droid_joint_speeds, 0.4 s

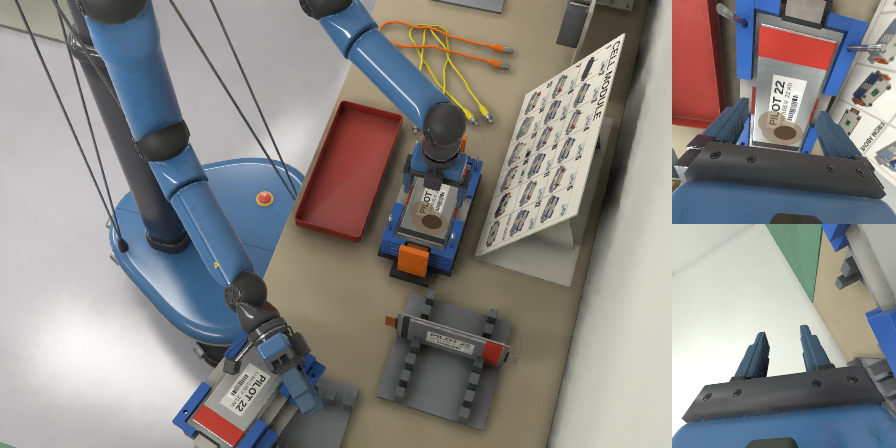R joints 42 -3 84 -51 1 -24, 490 -581 164, 75 -65 -14, 7 29 -95, 45. L joints -31 41 43 0 -84 -59, 573 -85 101, 0 0 -100, 100 -1 0, 94. Torso joints 802. Base. Camera 704 -1034 1677, -16 46 -87, 95 31 -2

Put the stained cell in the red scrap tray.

[-0.72, 0.52, -0.26, 0.29, -1.57, 0.38, 0.52, 0.00, -0.01, 0.01, 0.00, 0.00, 0.00, 0.00, 0.000, 0.000, 0.000, 0.000]
